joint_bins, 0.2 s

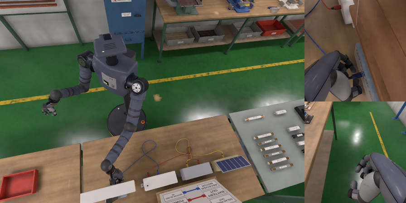R joints 13 13 1 125 -8 -108 75, 503 -308 173, 35 26 -90, 34 -93 -14, 11, tips 17 29 106, 18 66 108, 6 44 74, -10 40 66, -22 39 60. L joints 36 9 -2 65 -16 -90 145, 655 375 45, 64 4 -77, 61 -64 47, 6, tips 17 -32 107, 18 -61 109, 6 -45 63, -10 -43 56, -22 -41 51. Torso joints 811. Base. Camera 586 526 1310, -46 -17 -87, -48 87 8

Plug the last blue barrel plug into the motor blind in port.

128 128 128 127 128 128 128 30 128 128 128 128 128 128 128 128 128 128 128 128 128 128 128 127 128 128 131 128 125 127 34 128 128 128 128 126 128 128 128 132 128 129 131 128 129 132 128 128 128 128
